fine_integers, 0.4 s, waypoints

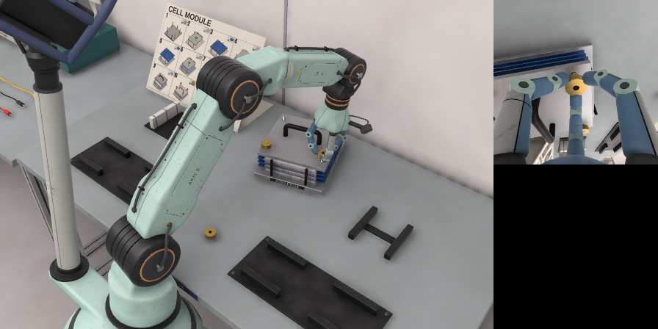R 507 -84 110, -14 5 -99, -93 34 15, 23, tips 0 -18 145, 16 9 146, -18 11 146. Base. Camera -400 -621 991, 56 50 -66, 65 -76 -2
50731,-8380,11041,17449,-25067,-1892,2313,0,-1850,14548,1625,947,14621,-1845,1081,14575,0,0,0

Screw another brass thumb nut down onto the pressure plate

50729,-8387,10647,17452,-25073,-1883,824,0,-999,14181,444,361,14104,-562,358,13977,14,-6,-2
